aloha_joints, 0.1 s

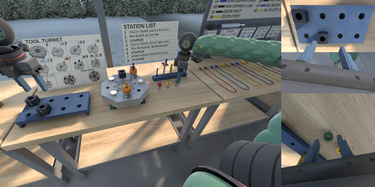R joints 125 83 -123 121 -85 89 -16, 588 -501 67, 0 0 -100, -80 60 0, 44. L joints 133 46 -125 120 114 -75 40, 643 195 169, 0 0 -100, -38 -92 0, 58. Torso joints 489. Base. Camera 135 -37 457, 69 -31 -65, -41 -91 0
[2.317, 0.807, -2.177, 2.099, 1.986, -1.309, 0.690, 0.53, 2.189, 1.443, -2.146, 2.120, -1.489, 1.560, -0.277, 0.40, 0.489, 0.000, 0.000, 0.000]

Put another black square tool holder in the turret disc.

[2.263, 0.858, -2.179, 2.129, 1.918, -1.309, 0.861, 0.53, 2.187, 1.442, -2.147, 2.118, -1.489, 1.558, -0.278, 0.40, 0.489, 0.000, 0.000, 0.000]
